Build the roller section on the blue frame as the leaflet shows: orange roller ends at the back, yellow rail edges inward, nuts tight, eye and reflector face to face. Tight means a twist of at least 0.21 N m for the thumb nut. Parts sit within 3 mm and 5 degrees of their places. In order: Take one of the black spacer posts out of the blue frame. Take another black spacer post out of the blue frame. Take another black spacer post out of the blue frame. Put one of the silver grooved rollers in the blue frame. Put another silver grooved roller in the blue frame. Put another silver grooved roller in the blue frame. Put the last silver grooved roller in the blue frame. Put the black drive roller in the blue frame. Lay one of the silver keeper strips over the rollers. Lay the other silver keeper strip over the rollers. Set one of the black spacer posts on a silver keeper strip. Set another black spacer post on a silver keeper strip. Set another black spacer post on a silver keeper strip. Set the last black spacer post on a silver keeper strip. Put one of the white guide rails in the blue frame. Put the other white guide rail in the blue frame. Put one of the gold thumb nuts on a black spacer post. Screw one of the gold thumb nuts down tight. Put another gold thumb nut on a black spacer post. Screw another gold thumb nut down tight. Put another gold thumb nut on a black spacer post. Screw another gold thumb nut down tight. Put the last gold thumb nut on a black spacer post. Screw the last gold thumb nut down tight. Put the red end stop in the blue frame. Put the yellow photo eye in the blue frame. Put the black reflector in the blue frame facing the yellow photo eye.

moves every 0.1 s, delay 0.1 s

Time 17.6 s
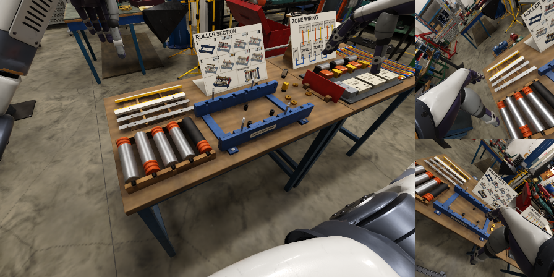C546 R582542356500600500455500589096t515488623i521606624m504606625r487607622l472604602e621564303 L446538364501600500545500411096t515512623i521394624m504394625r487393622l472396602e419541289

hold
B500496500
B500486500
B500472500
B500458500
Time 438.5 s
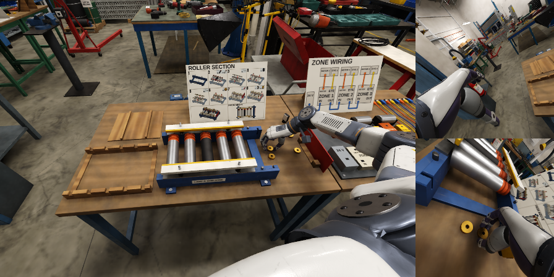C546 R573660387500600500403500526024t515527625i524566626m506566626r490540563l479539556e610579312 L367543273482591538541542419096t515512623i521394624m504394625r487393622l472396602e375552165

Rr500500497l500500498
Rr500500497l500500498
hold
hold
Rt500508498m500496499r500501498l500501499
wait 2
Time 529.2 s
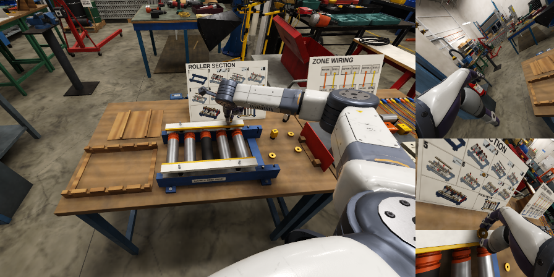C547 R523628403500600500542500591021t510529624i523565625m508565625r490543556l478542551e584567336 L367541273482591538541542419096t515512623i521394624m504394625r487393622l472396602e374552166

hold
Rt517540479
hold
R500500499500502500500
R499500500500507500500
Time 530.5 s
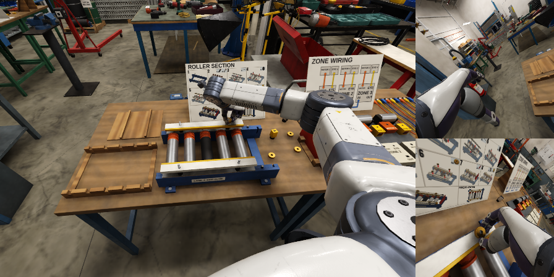C546 R524629402500600500579500561016t513530623i523565625m505557622r490543556l478542551e573571341 L367541273482591538541542419096t515512623i521394624m504394625r487393622l472396602e374552166

Ri498475490m501496499
Ri498473489m501499500
hold
hold
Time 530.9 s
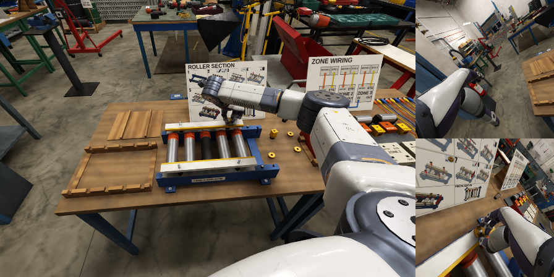C546 R524629402500600499582500557013t514531623i527566625m506554621r490543556l478542551e571571341 L367541273482591538541542419096t515512623i521394624m504394625r487393622l472396602e374552167

Rt506537482i493479492m500493496
R494499508
hold
Rt510532484i494479492m500496498
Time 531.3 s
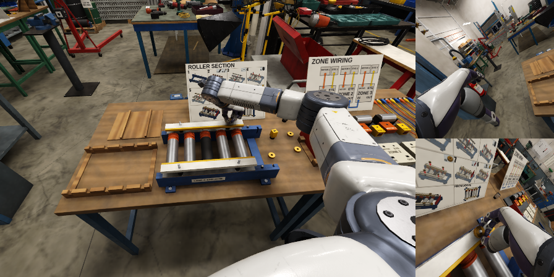C546 R524629402501600499583500556004t507539621i526565625m506550619r490543556l478542551e571571341 L367541273482591538541542419096t515512623i521394624m504394625r487393622l472396602e374552167

Rt513526487i495479493m499492497
Rt511515493i496482494m499492497r500500501l500500501
Rt508495503i498496498m500504501r500497503l501499504
Rt508473508i499510500m501516502r500497506l501498507
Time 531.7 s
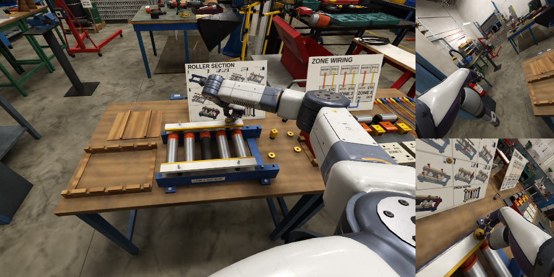C546 R525628403501600500583500556000t506552616i524560625m505555623r490543556l478542551e571571341 L367541273482591538541542419096t515512623i521394624m504394625r487393622l472396602e374552166

Rt507467508i500514500m501519502r500498509l500498504
Rt509461509i500515501
Rt512459507i500508500m500507501l500500502
Rt514466503i500502500
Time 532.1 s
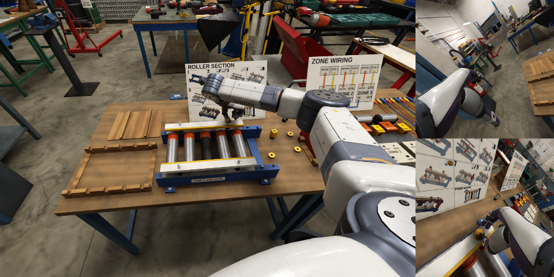C546 R523627403499600500582501557033t509526623i524575625m506574625r490540565l478540556e571570341 L367541273482591538541542419096t515512623i521394624m504394625r487393622l472396602e374552166

R499502502t505493500
Rt499507500l500500501
Rt497512500
Rt497509500
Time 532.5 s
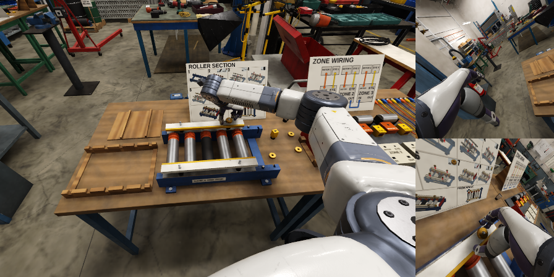C547 R523628403500600500582500557048t517512624i524575625m506575625r490540566l478540559e570571341 L367541273482591538541542419096t515512623i521394624m504394625r487393622l472396602e374552166

Rl501499501
hold
hold
hold
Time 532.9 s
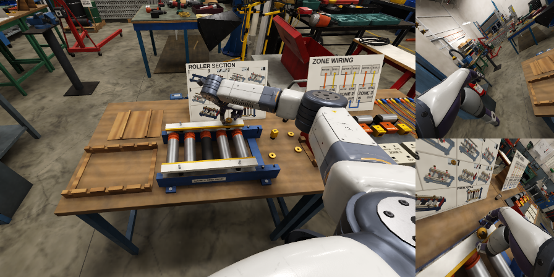C547 R523628403500600500582500557042t515518624i524575625m506575625r490540566l479539560e571571341 L367541273482591538541542419096t515512623i521394624m504394625r487393622l472396602e375552166

hold
hold
hold
hold
hold
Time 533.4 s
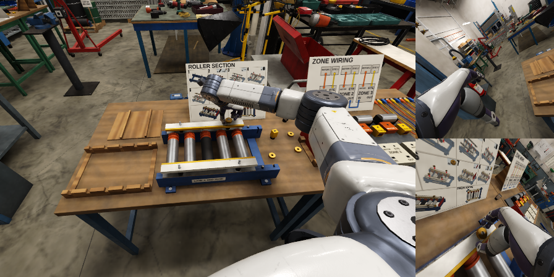C546 R523628403500600500582500557042t515518624i524575625m506575625r490540566l479539560e571571341 L367541273482591538541542419096t515512623i521394624m504394625r487393622l472396602e374552166

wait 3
R500496500500498500500e502494499 Le503494496
R500490500500496500500
R499483499501493500500
R500480499500490500500
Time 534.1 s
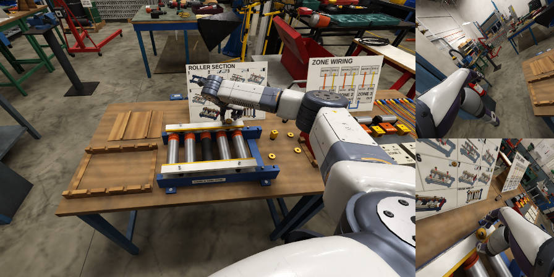C547 R523628403500600500581500559042t515518624i524575625m506575625r490540566l479539560e571571341 L367543273482591538541542419096t515512623i521394624m504394625r487393622l472396602e375552165

R503478498500487500500
R507481496500485500500
R514489492500484500500
R519495489500482500500
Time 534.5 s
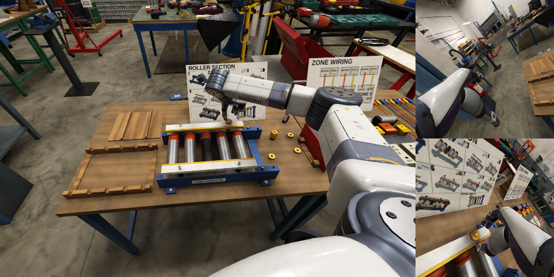C546 R524621402500600500572500570042t515518624i524575625m506575625r490540566l479539560e578567339 L367543273482591538541542419096t515512623i521394624m504394625r487393622l472396602e375552165

R523501487500481500500
R523501487500481501500
R523502487500481500500
R522502487500481500500
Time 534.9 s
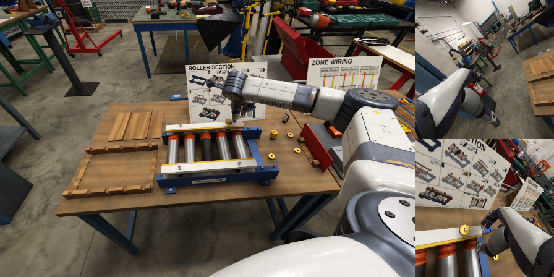C546 R532620398500600500549500587042t515518624i524575625m506575625r490540566l479539560e592565332 L367543273482591538541542419096t515512623i521394624m504394625r487393622l472396602e375552165

R523502487500481500500t501505500i500498500m500497500r500500499l500500499
R523502487499482501500t501500500i500501500m501500500r500500501l500501500
R523501487500482500500t500499500i500500501
R523501488500481500500t500498500m500502500r500500501l500500501
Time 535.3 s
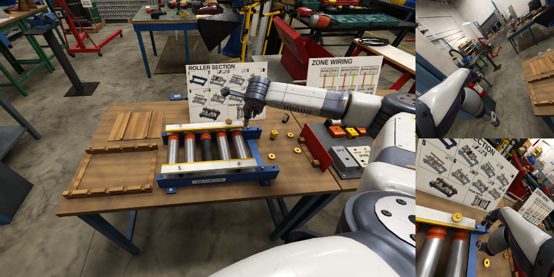C546 R542620392500600500525500597038t515521624i524574625m506573625r490540565l479539559e605562323 L367543273482591538541542419096t515512623i521394624m504394625r487393622l472396602e375552165

R524501487500481500500i500499500
R525501487499481501500
R523501487500482501500
R523502487500481500500
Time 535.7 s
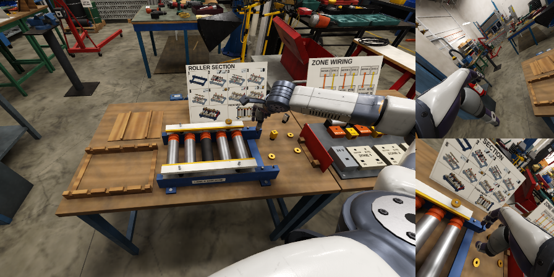C546 R550621388500600500503500600041t515519624i524575626m506575625r490540567l479539560e616558311 L367543273482591538541542419096t515512623i521394624m504394625r487393622l472396602e375552165

R522503486500481500500
R522505487500481500500m500499500
R521510488500481500500
R520515490500481500500
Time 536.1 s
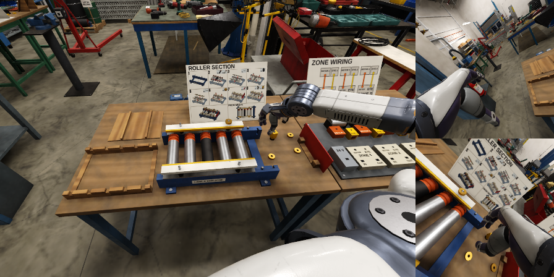C546 R560622382500600500474500596041t515519624i524574625m506575625r490540567l479539560e623553301 L367543273482591538541542419096t515512623i521394624m504394625r487393622l472396602e375552165

R518522492500481500500
R516529492500481500500
R514537493500481500500
R512541495500482500500
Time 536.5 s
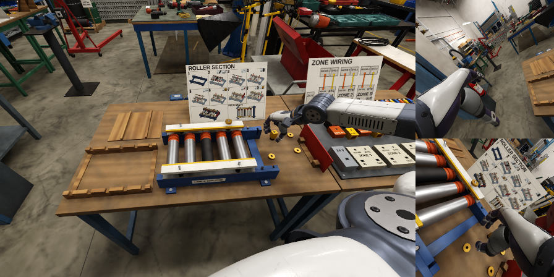C546 R567630378500600500449500586040t515519624i524574625m506574625r490540567l479539560e625551296 L367543273482591538541542419096t515512623i521394624m504394625r487393622l472396602e375552165

R509541496500483500500
R507538497500485500500
R506531498500488500500
R505525499500490500500
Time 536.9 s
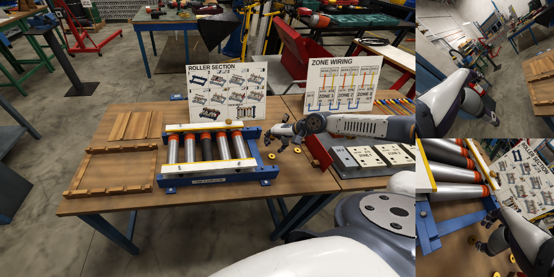C547 R571646376500600500431500572040t515519624i524574625m506574625r490540567l479539560e623554300 L367543273482591538541542419096t515512623i521394624m504394625r487393622l472396602e375552165

R504517499500493500500
R503512499500496500500
R501506500500498500500
hold
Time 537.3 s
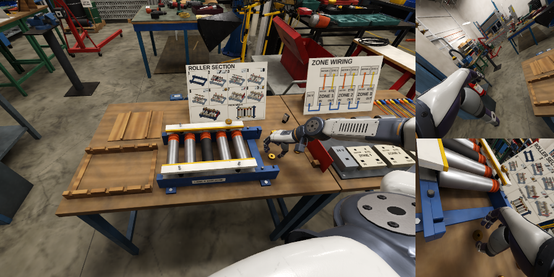C547 R572653376500600500424500565040t515519624i524574625m506574625r490540567l479539560e621557303 L367543273482591538541542419096t515512623i521394624m504394625r487393622l472396602e375552165

hold
hold
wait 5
R500502500
R500504500t500501500
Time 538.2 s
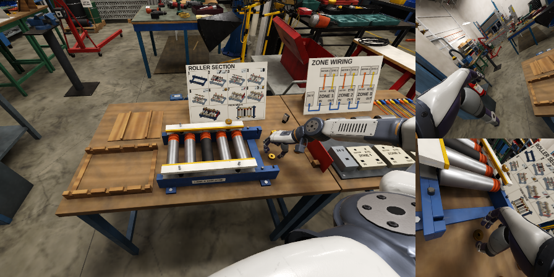C546 R573654376500600500424500565040t515519624i524574625m506574625r490540567l479539560e621557304 L367543273482591538541542419096t515512623i521394624m504394625r487393622l472396602e375552165

R500508500
R500509500
R500510499t500505500i500497500m500497500r500500499l500500499
R500508499t500501500i500499500m500499500
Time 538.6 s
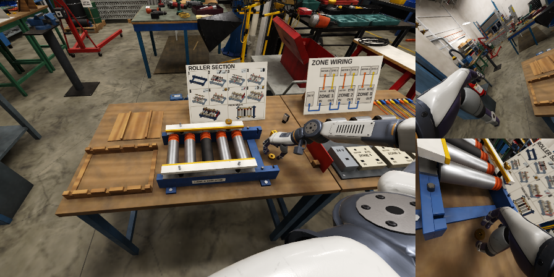C546 R573657376500600500424500565040t515519624i524574625m506574625r490540567l479539560e620558305 L367543273482591538541542419096t515512623i521394624m504394625r487393622l472396602e375552165

R500506499
R501503500i500501500m500501500
hold
Rt500499500
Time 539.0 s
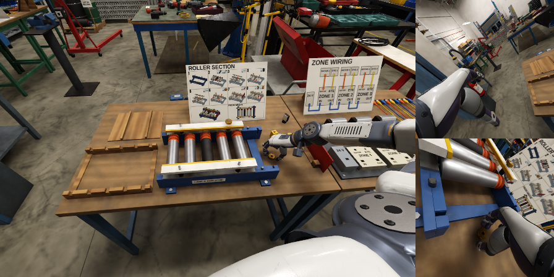C546 R573659376500600500424500565037t515521624i524573625m506573625r490540566l479539559e620559306 L367543273482591538541542419096t515512623i521394624m504394625r487393622l472396602e375552165

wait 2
Rt500505500i500495500m500495500
hold
Ri500495500m500495500
Rt500504500i500495500m500495500
Rt500503500i500495500m500495500
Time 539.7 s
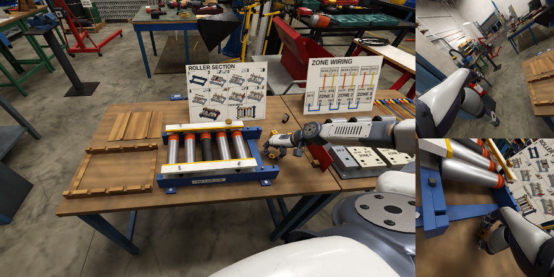C546 R573659376500600500424500565028t515525624i524568625m506568625r490540566l479539559e620559306 L367543273482591538541542419096t515512623i521394624m504394625r487393622l472396602e375552165

Rt500503500i500495500m500495500
Rt500501500i500499500m500499500
R500501500t500506499i499498499m500498499r500500499
Rt501511497i499496498m500497498r500500497l501500497
Rt501512497m500496498
Rt501512497i500494499m500495498r500500497
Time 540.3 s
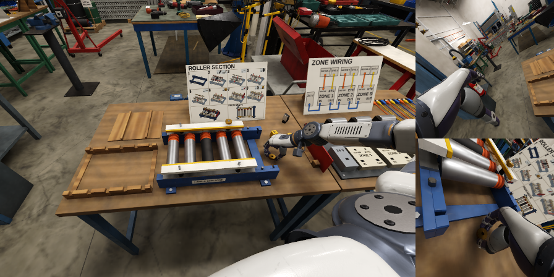C546 R573659376500600500424500565024t515526624i523566625m506565625r490540565l479539559e620559306 L367543273482591538541542419096t515512623i521394624m504394625r487393622l472396602e375552165

Rr500500497l501501498
Rl501501498
Rm500494498r500500497l500500498
Rr500500497l500500498
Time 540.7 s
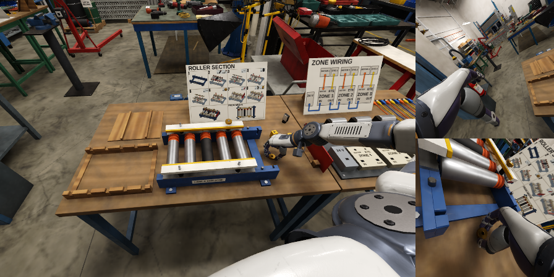C546 R573659376500600500424500565023t515527624i524565626m506565625r490540561l479540555e620559306 L367543273482591538541542419096t515512623i521394624m504394625r487393622l472396602e375552165

R500500500
R500498500500498500500r500501498l500501498
R499496500500497500500
R499492500500495500500
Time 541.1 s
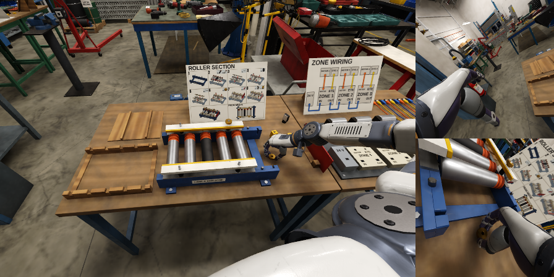C546 R573659376500600500424500564023t515527624i524565626m506565625r490540559l479540553e620559306 L367543273482591538541542419096t515512623i521394624m504394625r487393622l472396602e375552165

R499488499500492500500r499501499l500501499
R499483500500489500500
R499480500500487500500
R498476500500484500500i498494498r500501499
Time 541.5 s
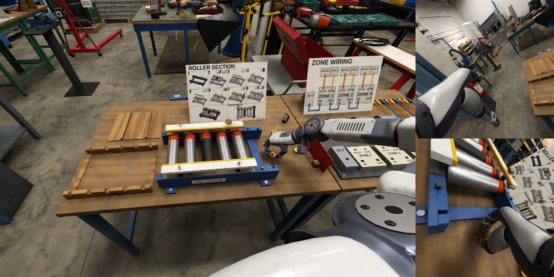C546 R572655375500600500417500556023t515527624i524565626m506565625r490541557l478541552e620558305 L367543273482591538541542419096t515512623i521394624m504394625r487393622l472396602e375552165

R497473498500482500500
R497472498500481500500
R497473497500481500500
R497472498500481500500
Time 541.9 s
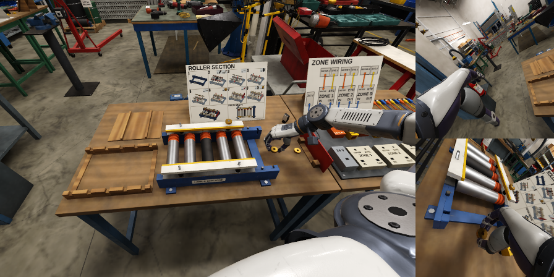C547 R571645375500600500406500535023t515527624i523565625m506565625r490542556l478541551e621556304 L367543273482591538541542419096t515512623i521394624m504394625r487393622l472396602e375552165

R497472498500481500500
R497472497499481500500
R497473497499481500500
R496475496499482500500
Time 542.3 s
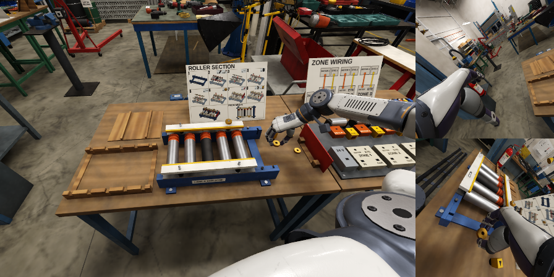C546 R570634374500600501400500509023t515527624i523565625m506565625r490542556l478541551e620556305 L367543273482591538541542419096t515512623i521394624m504394625r487393622l472396602e375552165

R494477495500481500500
R491479494500481500500
R488483493500481500500
R485488491499481500500
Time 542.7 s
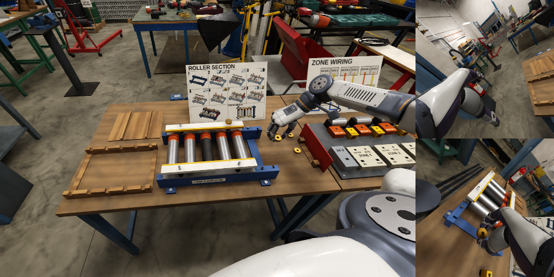C546 R568624372500600501401500483023t515527624i523565625m506565625r490542556l478541551e619556307 L367543273482591538541542419096t515512623i521394624m504394625r487393622l472396602e375552165

R482492489499481500500e492500511
R479496488500481500500 Le500500500
R477499487500482500500e491501512
R476500486499481500500 Le499504502
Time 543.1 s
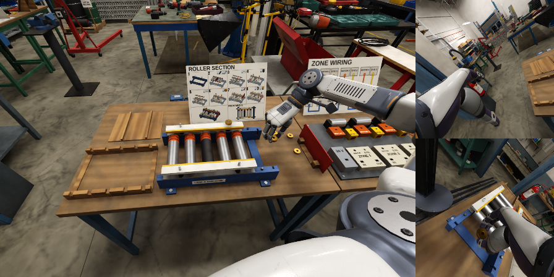C546 R562621368500600501409500458023t515527624i523565625m506565625r490542556l478541551e616558311 L367543273482591538541542419096t515512623i521394624m504394625r487393622l472396602e375552164

R477498485500481500500e490500513
R477500484500481500500 Le499504502
R476499484500481500500e489499513
R477501485499481500500 Le499503501
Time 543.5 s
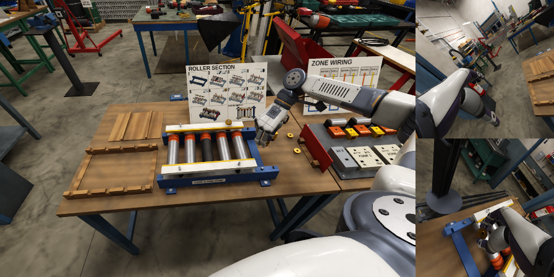C547 R552621362500600501423500436023t515527624i523565625m506565625r490542556l478541551e613559315 L367543273482591538541542419096t515512623i521394624m504394625r487393622l472396602e375552164

R477499487500482500500
R477501486500481500500
R476499485500481500500e485501515
R476500485500481500500
